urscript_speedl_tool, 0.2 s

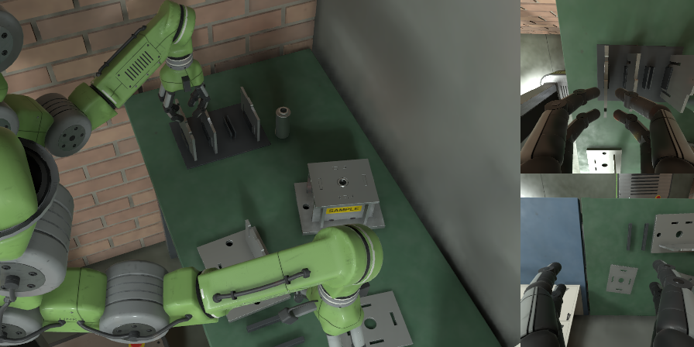R 120 981 414, 0 100 0, -39 0 92, 126, tips 18 -74 147, 18 74 147, -18 74 147, -18 -74 147. L -165 1086 1002, 0 100 -2, 93 0 36, 20, tips 18 18 146, 18 -18 147, -18 -18 147, -18 18 146. Base. Camera 1223, 1 80 60, 100 -1 0

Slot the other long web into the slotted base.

speedl(in_tool([0.000, 0.002, -0.001, 0.00, 0.00, 0.00]), a=5) # right
rq_move(0) # right
set_thumb([0.000, 0.000, 0.000]) # right
set_index([0.000, 0.000, 0.000]) # right
set_middle([0.000, 0.000, 0.000]) # right
set_ring([0.000, 0.000, 0.000]) # right
speedl(in_tool([0.099, -0.014, 0.003, 0.00, 0.00, 0.00]), a=5) # left
rq_move(214) # left
set_thumb([0.000, 0.000, 0.000]) # left
set_index([0.000, 0.000, 0.000]) # left
set_middle([0.000, 0.000, 0.000]) # left
set_ring([0.000, 0.000, 0.000]) # left
set_base([0.000, 0.000, 0.00])
